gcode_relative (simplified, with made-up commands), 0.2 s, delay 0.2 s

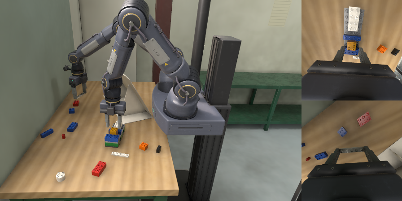R 602 -167 917, 0 0 -100, -39 -92 0, 79. L 373 145 898, 0 0 -100, -99 17 -1, 44. Base. Camera 272 997 1439, -7 -90 -43, -100 6 4

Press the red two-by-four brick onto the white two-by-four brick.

T1 G91 G1 X0.0 Y0.0 Z0.0 A0.0 B0.0 C0.0 S69.1
T2 G91 G1 X7.4 Y33.9 Z-3.2 A0.2 B0.1 C-2.0 S49.4
